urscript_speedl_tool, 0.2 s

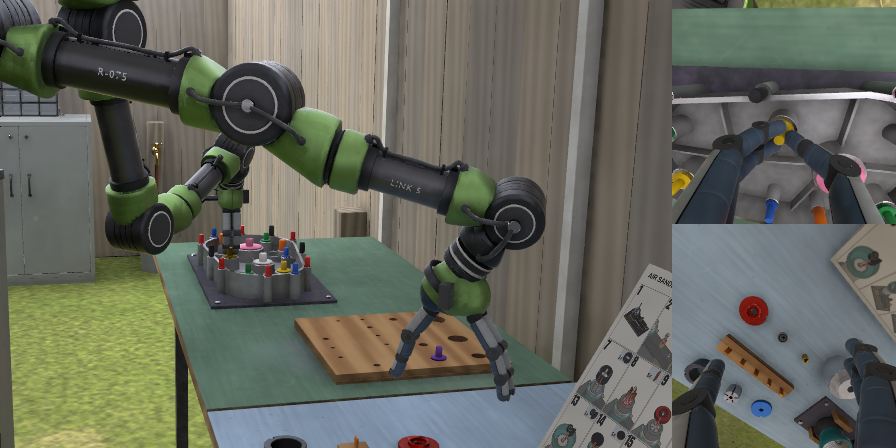R 160 433 1146, 0 100 -1, 90 0 -44, 126, tips 0 -75 146, 12 74 147, -12 74 147. L -231 491 2093, 0 100 -8, -20 8 98, 0, tips 0 9 145, 12 -6 146, -12 -10 146. Base. Camera 567, 1 20 98, 100 -3 0

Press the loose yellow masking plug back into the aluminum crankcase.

speedl(in_tool([0.000, 0.000, 0.000, 0.00, 0.00, 0.00]), a=5) # right
rq_move(0) # right
set_thumb([0.000, 0.000, 0.000]) # right
set_index([0.000, 0.000, 0.000]) # right
set_middle([0.000, 0.000, 0.000]) # right
speedl(in_tool([0.000, 0.000, 0.000, 0.00, 0.00, 0.00]), a=5) # left
rq_move(232) # left
set_thumb([0.000, 0.071, 0.015]) # left
set_index([0.000, -0.068, 0.005]) # left
set_middle([0.000, -0.055, 0.010]) # left
set_base([0.000, 0.000, 0.00])
